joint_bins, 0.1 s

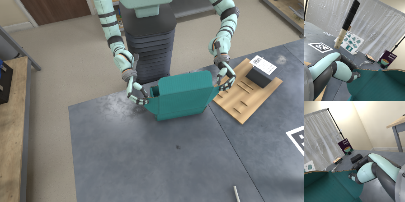R joints 27 -1 1 102 13 -48 93, 633 -133 945, 68 69 -26, 71 -70 0, 0, tips 12 33 103, 17 42 104, 7 44 106. L joints 37 43 -33 100 6 -43 149, 642 173 942, 63 -73 -26, -75 -66 0, 0, tips 12 -33 104, 19 -42 105, 4 -44 106. Torso joints 227. Base. Camera 928 -170 1483, -47 9 -88, 22 97 -2

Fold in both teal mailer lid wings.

128 128 128 128 127 128 128 2 129 128 129 128 128 128 128 129 129 127 127 129 128 127 127 128 0 128 128 128 128 128 128 128 128 128 128 128 128 128
